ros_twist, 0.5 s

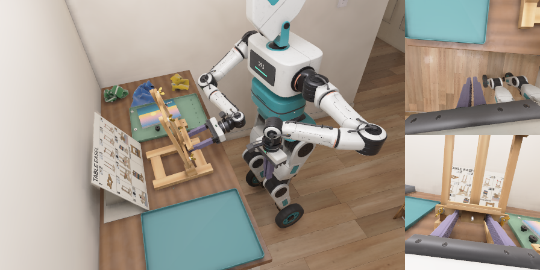R 557 49 120, 97 -11 -22, -11 -99 0, 80. L 331 366 109, 0 0 -100, 5 -100 0, 6. Base. Camera 794 951 1042, -24 -69 -69, -91 40 -9

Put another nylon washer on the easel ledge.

right_twist: {linear: {x: -0.014, y: 0.003, z: 0.004}, angular: {x: 0.00, y: 0.00, z: 0.00}}
right_gripper: {position: 0.080}
left_twist: {linear: {x: 0.000, y: 0.000, z: 0.000}, angular: {x: 0.00, y: 0.00, z: 0.00}}
left_gripper: {position: 0.008}
cmd_vel: {linear: {x: 0.000, y: 0.000}, angular: {z: 0.000}}
